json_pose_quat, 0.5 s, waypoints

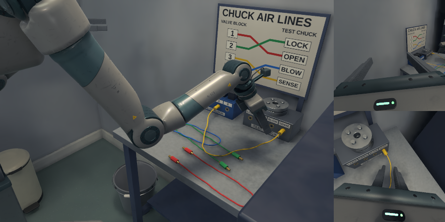R 673 -496 96, 40 -32 -86, -62 -78 0, 30. L 589 321 365, 84 -54 -7, -54 -84 -2, 128. Base. Camera -135 -795 629, 62 61 -50, 69 -72 -2
{"right": {"position": [0.673, -0.496, 0.096], "rotation": [0.086, 0.910, -0.317, 0.251], "gripper": 0.030}, "left": {"position": [0.589, 0.321, 0.365], "rotation": [0.186, 0.700, -0.212, 0.656], "gripper": 0.128}, "base": [0.000, 0.000, 0.000]}

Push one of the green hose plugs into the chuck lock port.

{"right": {"position": [0.607, -0.465, 0.095], "rotation": [0.180, 0.757, -0.584, 0.232]}}
